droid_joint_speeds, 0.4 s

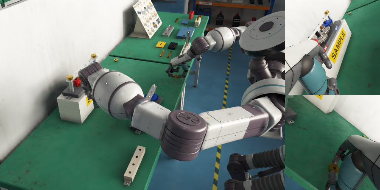R joints 132 82 -95 137 60 -62 52, 606 -292 25, 5 1 -100, 98 19 5, 11, tips 25 35 133, 27 79 135, 9 54 82. L joints -29 124 69 88 116 -52 -20, 848 298 154, 5 -4 -100, -70 71 -7, 16, tips 24 -33 133, 26 -84 135, 9 -54 93. Torso joints 280. Base. Camera 265 1194 877, 30 -78 -55, -93 -36 0

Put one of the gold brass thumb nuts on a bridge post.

[0.01, 0.00, 0.01, 0.00, 0.01, -0.01, 0.00, 1.00, 0.000, 0.000, 0.000, -0.001, -0.002, 0.001, 0.000, 0.005, -0.004, 0.00, 0.00, 0.00, 0.00, 0.00, 0.00, 0.00, 0.87, 0.000, 0.000, 0.000, 0.000, 0.000, 0.000, 0.000, 0.000, 0.000, 0.000, 0.000, 0.000, 0.000]
